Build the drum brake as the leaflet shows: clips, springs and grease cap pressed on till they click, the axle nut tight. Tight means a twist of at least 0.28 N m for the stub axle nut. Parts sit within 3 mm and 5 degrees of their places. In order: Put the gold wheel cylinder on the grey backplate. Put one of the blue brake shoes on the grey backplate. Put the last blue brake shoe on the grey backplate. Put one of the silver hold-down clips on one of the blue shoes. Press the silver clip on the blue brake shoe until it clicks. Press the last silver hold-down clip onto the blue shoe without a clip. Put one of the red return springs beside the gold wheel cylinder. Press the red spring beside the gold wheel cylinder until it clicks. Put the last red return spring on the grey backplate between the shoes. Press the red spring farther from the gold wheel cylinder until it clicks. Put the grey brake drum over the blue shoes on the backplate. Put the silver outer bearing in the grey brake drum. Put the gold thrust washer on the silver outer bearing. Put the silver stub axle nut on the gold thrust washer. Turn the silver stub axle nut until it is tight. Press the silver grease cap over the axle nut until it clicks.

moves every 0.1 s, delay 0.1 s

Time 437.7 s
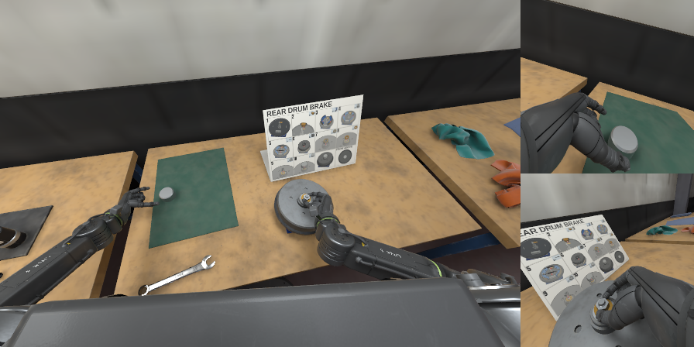C555 R540630319452562563579500561010t511524604i513556606m506538553r491536547l482535542e611598247 L397644330561558554566500425051t512504604i513417605m506463562r492466556l482467550e380585223 E497554

Rt502486501i500510500m500500505
R500500499t502488501m500500505r500499506l501498505
Rt501495500m499500505r500499503l500500503
Ri499501500m499499504l501498503
Rt500502500m500499504r500500502l501499502
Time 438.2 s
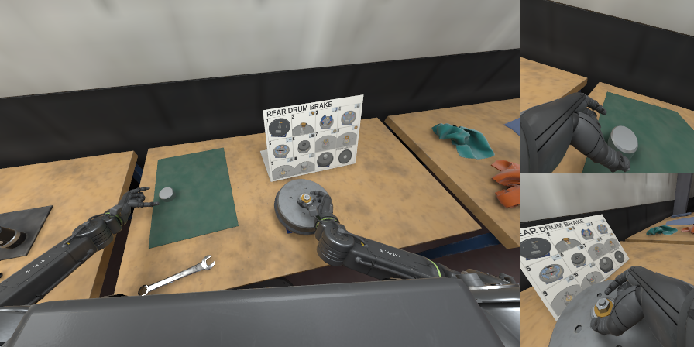C555 R540630319452562563579500561027t513512604i513566606m505537559r491534552l482534548e611598247 L397644330561558554566500425051t512504604i513417605m506463562r492466556l482467550e380585223 E497554

Rl501499502
Rm500500501
Rr500500502
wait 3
R502499500500490501500e510487494
R502500501500481501500
R503500502500472502500
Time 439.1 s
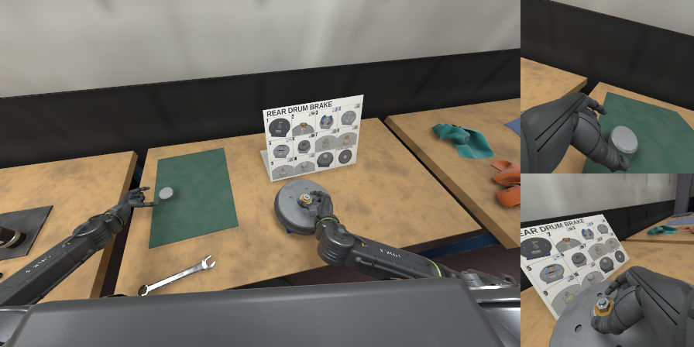C555 R540630319451561562578500562025t513513604i512566606m505536562r491534555l482533550e611598246 L397644330561558554566500425051t512504604i513417605m506463562r492466556l482467550e380585223 E497554

R504500502499468502500
R504500502499466503500
R504499502499465503500
R503499502499464503500
R503500502498464502500
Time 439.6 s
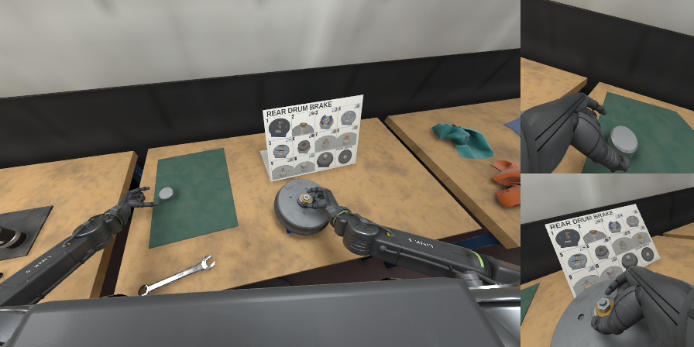C555 R540631320428560535545502589025t513513604i512566606m505536562r491534555l482533550e622581247 L397644330561558554566500425051t512504604i513417605m506463562r492466556l482467550e380585223 E497554

R503499503499465502500
R502498503499466503500
R502497504500468503500
R503497504500470503500e498476535
R504498504500471502500e495482533
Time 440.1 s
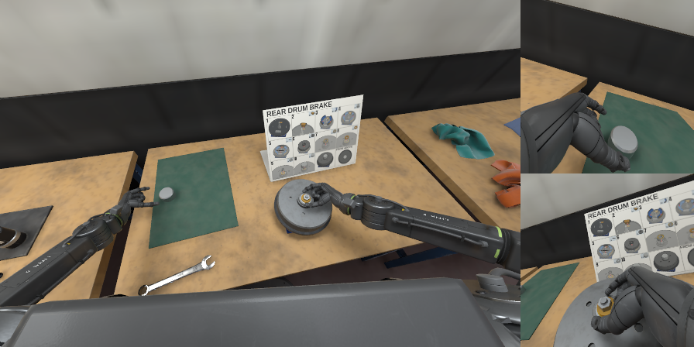C555 R539631320418558496498504600025t513513604i512566606m505536562r491534555l482533550e624570255 L397644330561558554566500425051t512504604i513417605m506463562r492466556l482467550e380585223 E497554

R504500502499472501500
R503501501499477500500
R502500500499485500500
hold
hold
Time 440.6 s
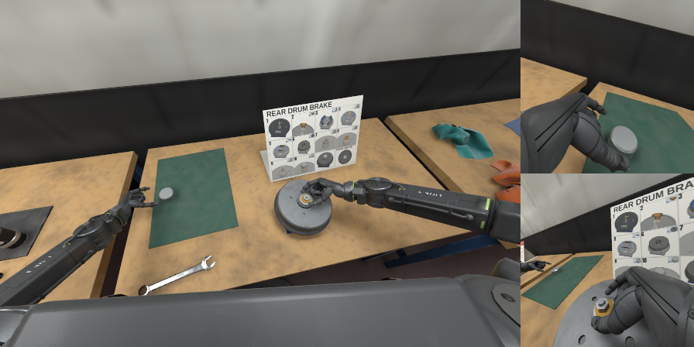C555 R540631320423556468464504593025t513513604i512566606m505536562r491534555l482533550e622566265 L397644329561558554566500425051t512504604i513417605m506463562r492466556l482467550e380585223 E497554

hold
R500500499
hold
hold
Rt500505500i500494500
L500499499
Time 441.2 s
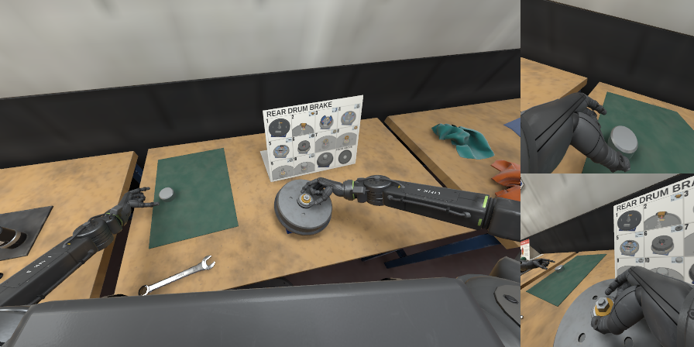C555 R541631320424556466462504592025t513514604i512566606m505536562r491534555l482533550e622566266 L397644329561558554566500425051t512504604i513417605m506463562r492466556l482467550e380585223 E497554

Ri500494500
Rt500504500i500494500
Rt500504500i500494500
Ri500494500
Rt500504500i500499500
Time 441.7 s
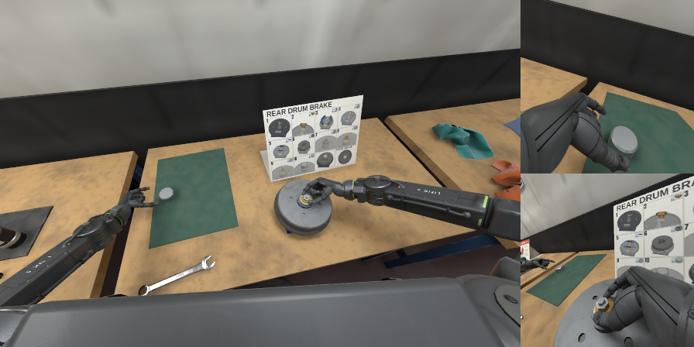C555 R541631320424556466462504592013t513521604i513557606m505536562r491534555l482533550e622566266 L397644329561558554566500425051t512504604i513417605m506463562r492466556l482467550e380585223 E497554

Rt500504500
Rt500504500
Rt500504500
Rt500504500
Rt500504499i501494499
Rt501515495i502483495m500500498r500500498l500501499
Rt503526488i505472487m500500497l500500498
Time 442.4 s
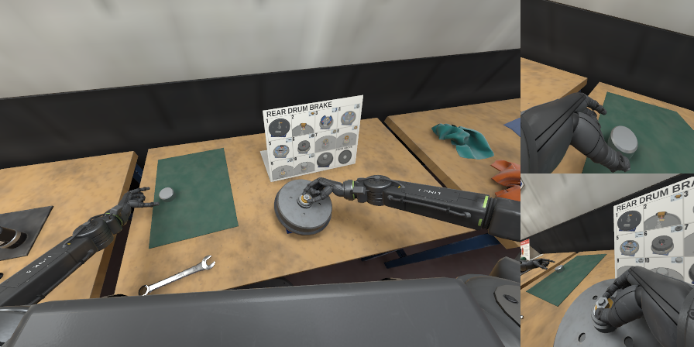C555 R541631320424556466462504592007t513526604i513555606m505537562r491534555l482533550e622566266 L397644330561558554566500425051t512504604i513417605m506463562r492466556l482467550e380585223 E497554

Rt502522491i504476490r500500498
Rt503523490i505475489m500500497r500500498l501500498
Rt504526488i506472486r500500498l501501498
Rt504529486i506469484m500500497r500500498
Rt505532483i507466481r500500498l500500498
Rt505533482i507465480m500500497r500500498l500500498
Rr500500498
Rm500500498r500501498l500500498
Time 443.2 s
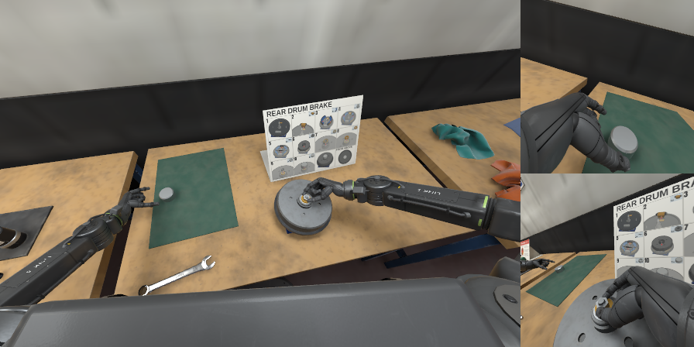C555 R541631320424556467462504592006t513527604i513555606m505537555r492534550l482533545e622566266 L397644330561558554566500425051t512504604i513417605m506463562r492466556l482467550e380585223 E497554

R500499499500503500500
R500499498500508500500m500501498r500501498l500501499
R500499498500514500500
R500499497500518500500
R501499497500520500500t505530485i506468483r500501499l500501499
